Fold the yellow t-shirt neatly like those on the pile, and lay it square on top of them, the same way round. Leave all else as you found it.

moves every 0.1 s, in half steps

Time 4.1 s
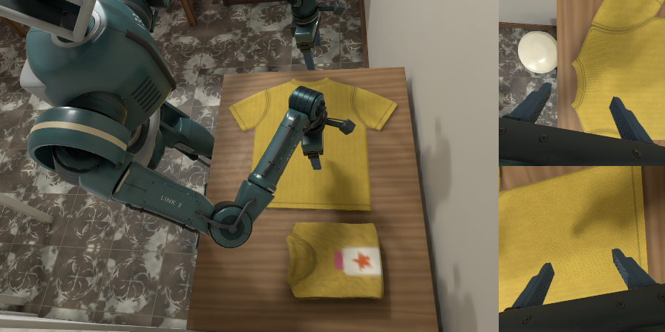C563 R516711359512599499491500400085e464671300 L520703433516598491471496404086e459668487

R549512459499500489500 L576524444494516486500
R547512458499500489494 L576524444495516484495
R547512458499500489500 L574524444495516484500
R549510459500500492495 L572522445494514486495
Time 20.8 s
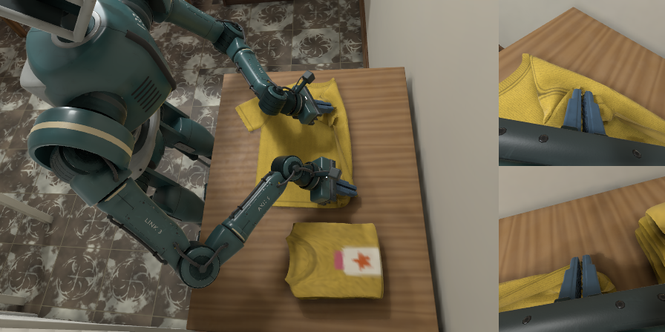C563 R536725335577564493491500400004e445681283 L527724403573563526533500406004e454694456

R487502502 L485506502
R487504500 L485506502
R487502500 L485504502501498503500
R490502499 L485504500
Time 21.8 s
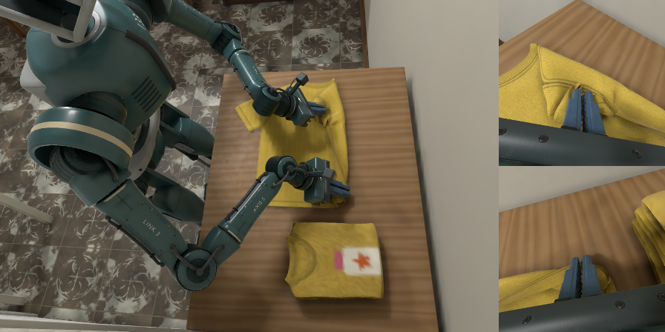C563 R533726336575565494491500400004e443682282 L523726403571565525534500406004e451695456

R499500502500500500505 L499500502500500500505
L500500500
R500500500500500500508 L500500500500500500511
L500498500
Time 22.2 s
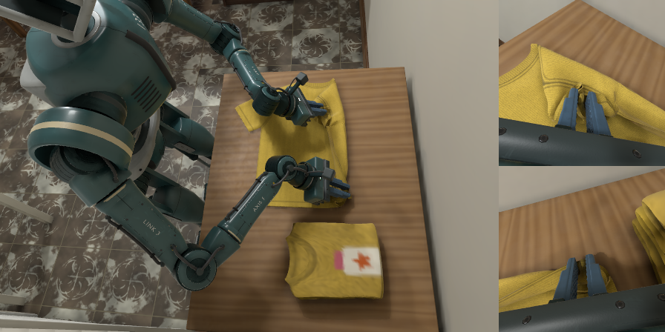C563 R532726336575565494491500400017e443682282 L522726403571565525534500406017e451696457

R498498499498500499511 L498498499499500502511
L498498499
R496498501499500502512 L496496501499500504512
R492498498501502504500 L494496500
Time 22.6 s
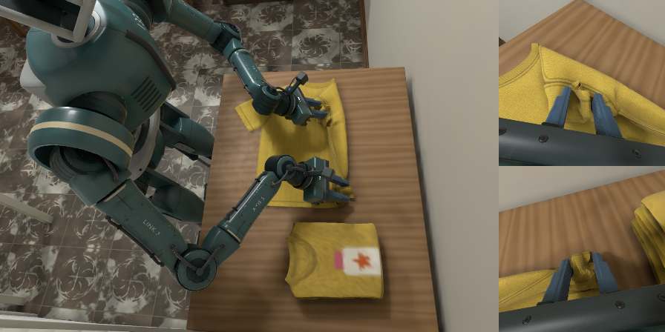C563 R532726336575566493491500400037e443682282 L522725403570566525534500406037e451695457

R490496497501502504507 L491496501499500504507
R490498497501500503500 L491498501
R492498498 L494498500499500502500
R496500499499500502500 L496498501
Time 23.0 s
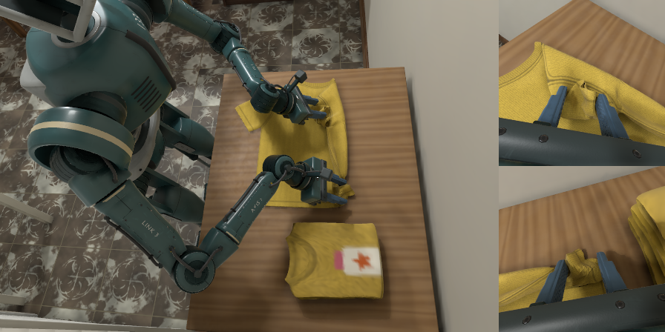C563 R530725335574567493491500400044e442681281 L520724403569568525534500406044e451696457

hold
R500500500 L500500500
hold
hold
hold
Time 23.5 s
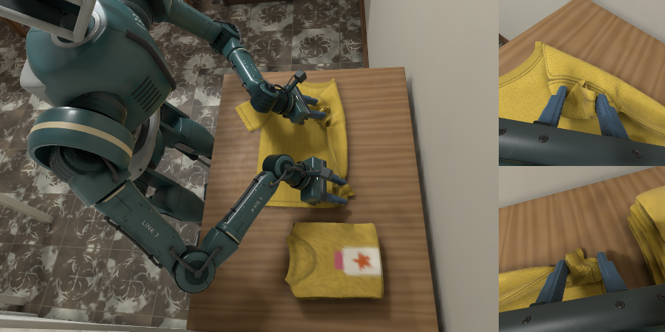C563 R530725335573568493491500400044e442681281 L520724403569568525534500406044e451696457

hold
R496496501501500503505 L496496499499502502505
R491492501e504490493 L492492500497504503500
R489486503501500504500 L488488498496504505500
R488484505502498507505 L486486498498506508505
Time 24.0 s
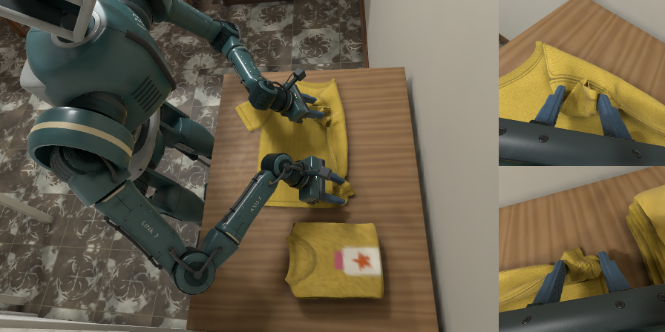C563 R528723335572569493490500400049e443680280 L519723403568570522532499405049e451695458

R486484506501498509500 L486484498498508508500
R486482506501500511500 L487482500498508508500
R487480507502500515500 L492482500498510514500e511488512
R491480508502500520500 L494480498497512518500e518484510
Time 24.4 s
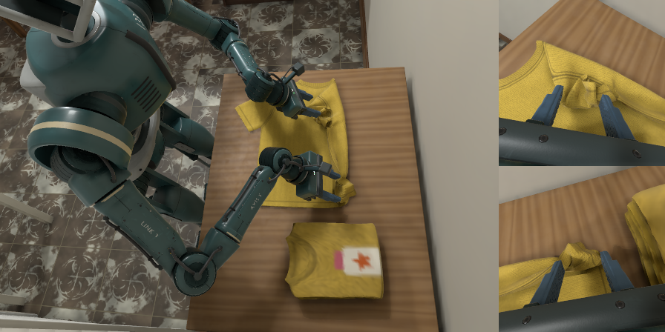C563 R526720337566575494491501400054e444678279 L516719403564575517526500403054e451694461

R492482506501500523500 L496480501497514524500
R492484506502500528505 L495482503497516529505
R490484505503500530500 L498480506499518531500
R490482505502500532500 L498480508498518533500
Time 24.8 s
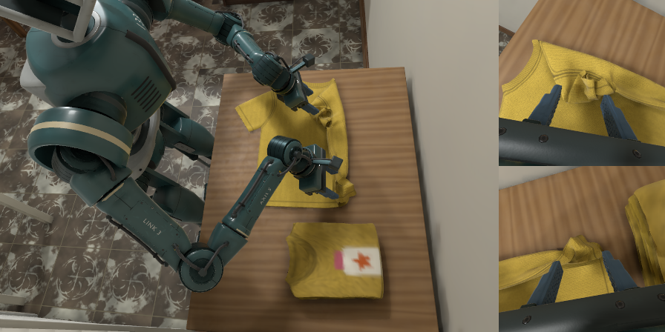C563 R524716338551586496491501400059e449675281 L515715403550586509514502401059e455691462

R490484505503500530497 L497480510497516530497
R490484505504500528500 L497482510497516529500
R490486505502500528500 L498482512497516529500
R492484504502500526507 L501482511498514527500
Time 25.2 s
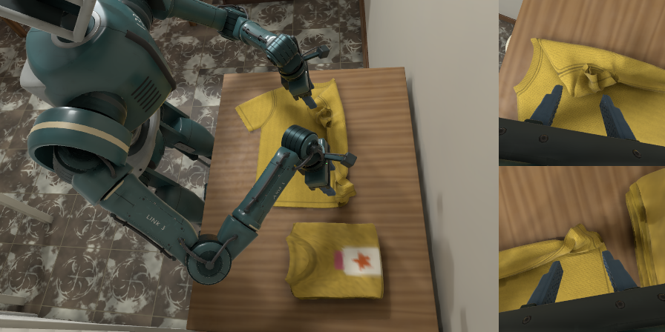C563 R522713339532595498491501400059e455672284 L515711405531595502502502400056e460687462

R492488504501500523500 L501484511497512522500e522472509
R495490503502500520500 L499486510498512520500e524466518
R497492503501500517500 L500490513499510516500e522468517
R497492503500500513500 L501492509498508512500e517478512
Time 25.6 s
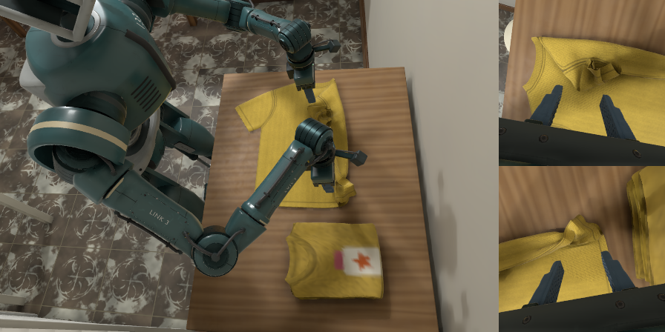C563 R521711340517598499491501400056e458669288 L515708407517599499493500400056e464681465

R497496501500500508500 L501494504500504508500e509488505
R498498499
hold
hold
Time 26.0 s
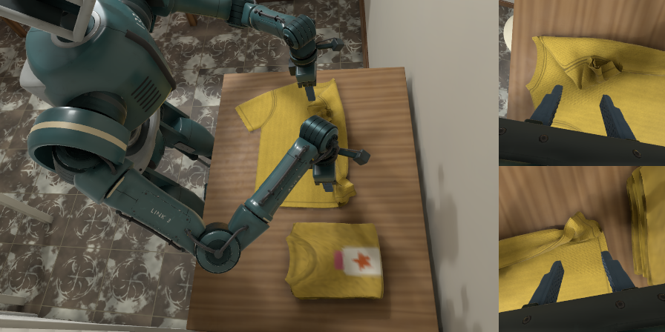C563 R520710340514599499491500400056e460669289 L515708408513599498491500400056e466679465

hold
hold
R503502499500494500500 L503502499500506500500e502494507
R505504497500488500503 L504504499500512500503e507486511
R507506498499484502500 L506504500502516501500e510478516
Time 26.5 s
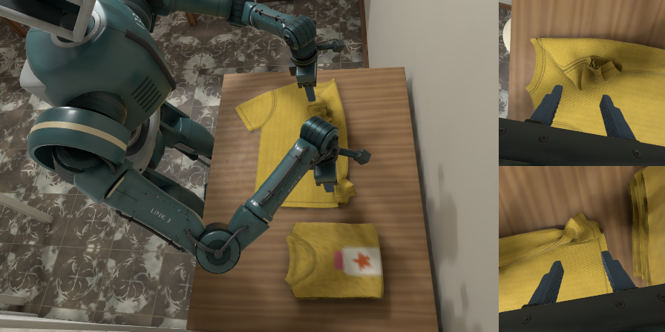C563 R521710340514599500495500400059e460669288 L515708408513599498487500401058e466678466

R509504499499482502494 L504504499502518501495e512474516
R509504499497478501500 L505506497501522503500
R509506497497476501496 L507506498501524503500
R509506497499474502500 L507506498501528503500
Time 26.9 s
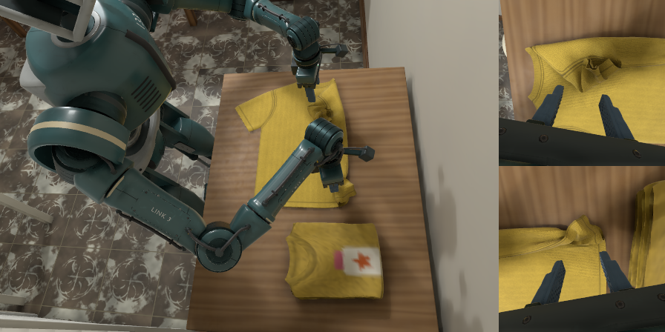C563 R522711339513599500510499401051e460667289 L516709408511599498472501404053e468674468

R509506497499472502500 L509506497502530501497
R511506497497468501500 L509508497502530501507
R513508498497466501496 L509508497501532503500
R514508496497466503500 L509508497501534503500
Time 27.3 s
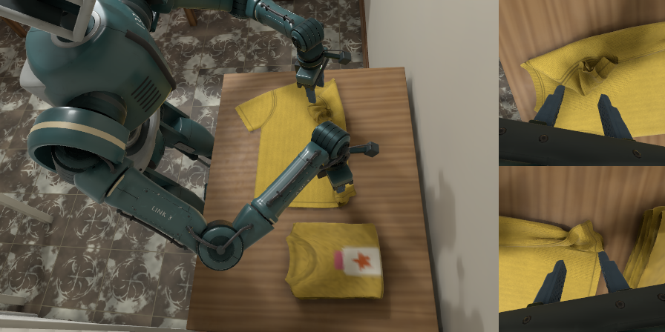C563 R525713339511599502532498405047e461666289 L518711407510599496452501412050e469673468

R512508495497464503500 L509508497502536501496
R512508495497464501500 L509510499504536501500
R514510496499462502496 L511510499503538503496
R514510496499462504500 L511508497503538503500
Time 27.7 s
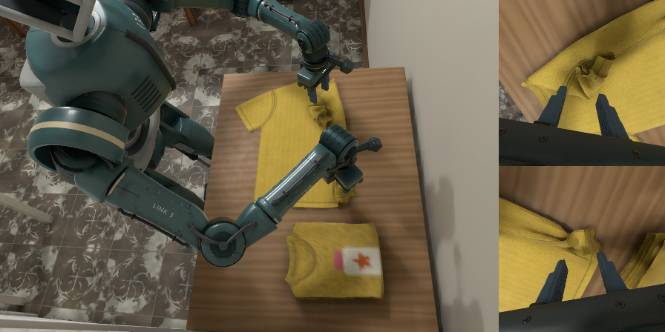C563 R527715338508600503556498417043e463665291 L520713406507600496430502428044e471671467

R514508496497462503500 L511510497501538503500
R514508496497462501500 L509510497502538501500
R514508496497462501497 L509510497502538501497
R514508494497464503507 L509508497503538503507
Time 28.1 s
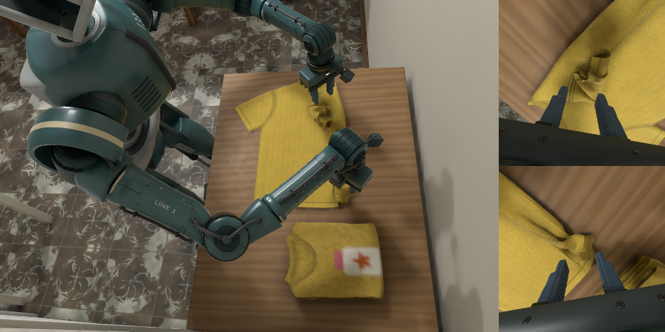C563 R530717337506600503576498435040e465663293 L522715406505600496413502450041e472670466

R514508496497464503500 L511510497503536503500
R514508496497464501500 L511510497502534501500
R512508495497466501497 L509508497502534501496
R511506497497468501500 L509506499502532501500
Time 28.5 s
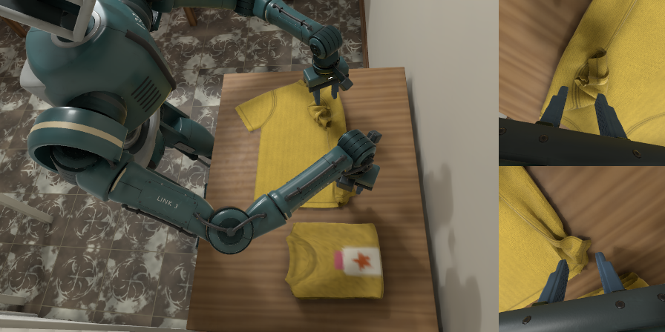C563 R533718336503600502590498457037e467662296 L524717405502600497403501474039e474668464

R511506497499470502500 L509506499503530503497
R510506495499474502500 L509508499503528503500
R510506495497476501497 L508506496502526501500
R509506499497476501500 L506506500502522501500
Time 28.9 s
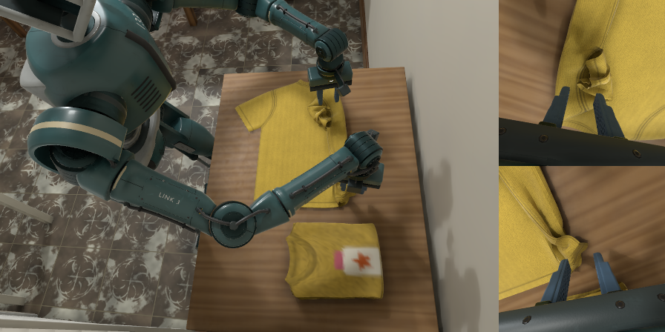C563 R535720335501600501597499476034e468661298 L526718405500600499400500495036e476667462

R507504498497480501500 L506506500502520501500
R505504497499484502500 L504504499500518500503
R505504497499486502500 L503504497500514500500
R503502499500490500500 L502502501500508500495
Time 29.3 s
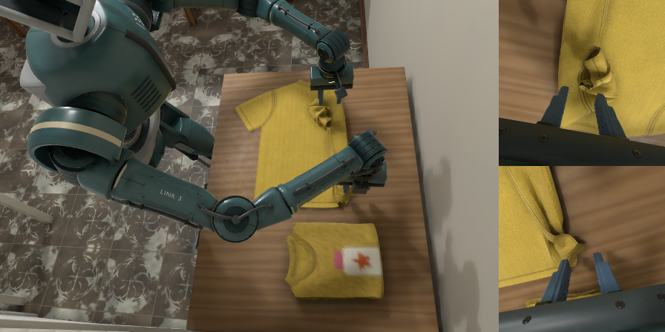C563 R536720335500600501599500489034e470660300 L527719405500600499400500507039e476666461

Re503492497
hold
hold
hold
hold
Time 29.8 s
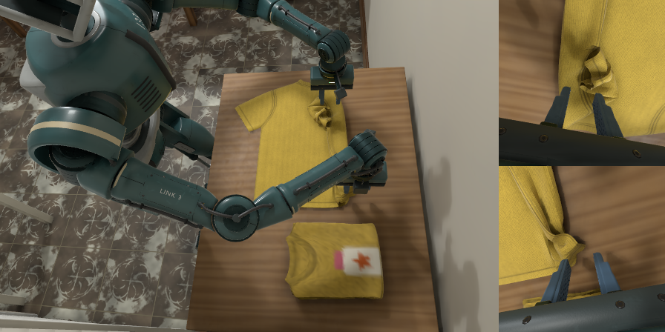C563 R536720335500600501600500491034e470659300 L527719405500600499400500509034e476666461

R502504501 L500504500
R501510503500500500503 L500510500500500500504
R501514504 L498514499
R501516503500500500494 L498516499
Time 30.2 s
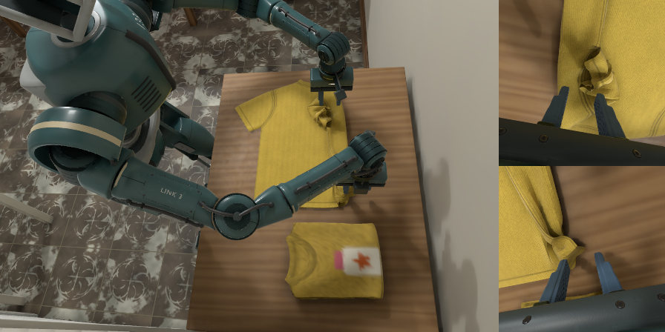C563 R537722335500600501600500491037e470660301 L527721405500600499400500509038e476667460

R501518503 L498518499502500501500
R501520503500502500496 L498520499
R501522504 L497522501
R501522504498500499500 L497522501
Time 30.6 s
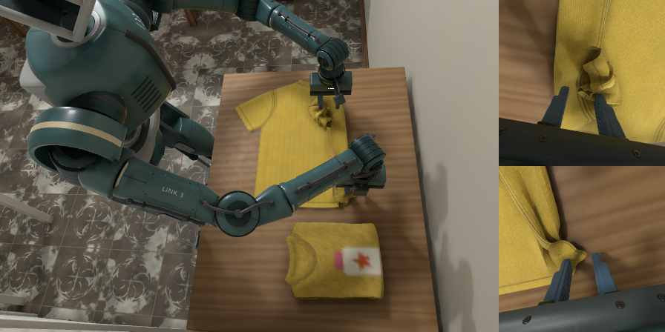C563 R537727336500600501600500490030e470661303 L526725405500600500400500509038e475669460

R503520505 L497520501
R503516503 L498518499
R501514503 L500514500
R500510500500500500503 L500510500
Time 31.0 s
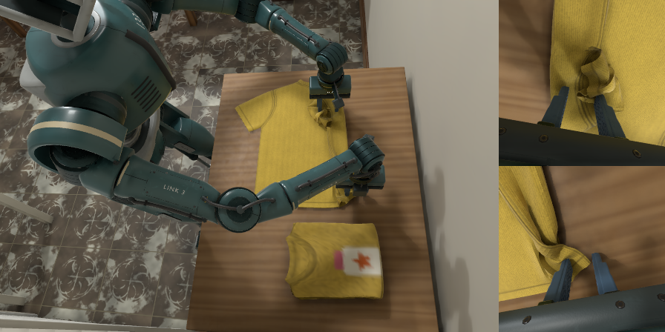C563 R537730336500600500600500490030e470662305 L526729405499600500400499509038e475670459

R500506500500500500503 L500506500500500500497
R500504500500500500495 L500504500500500500509
hold
hold
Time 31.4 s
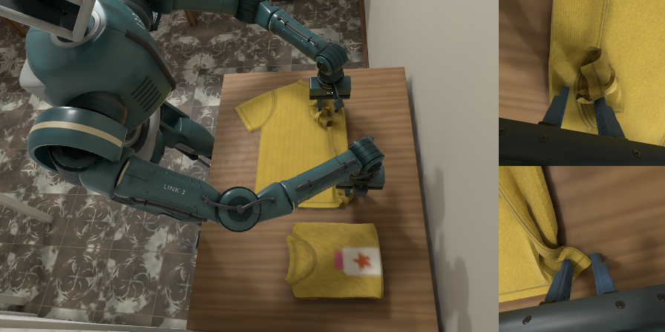C563 R537730336500600500600500490028e470663305 L526729405499600500400499509037e475670459

hold
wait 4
R500500500500500500496 L500500500500500500493
R498500499500500500492 L498500499500500500490
R497500501
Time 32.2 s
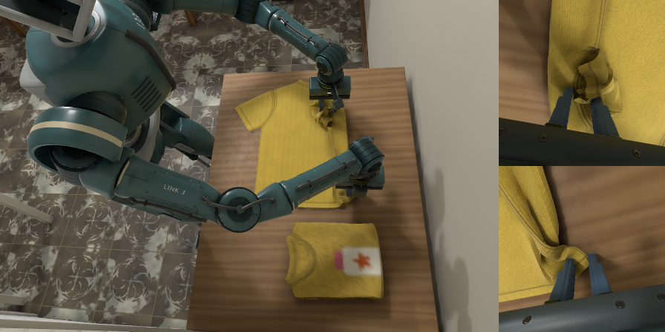C563 R537730336500600500600500490020e470663305 L526729405499600500400499509027e475670459

R497502501500500500493 L497500501500500500490
R497502501
R497502501500500500497 L497500501500500500497
hold
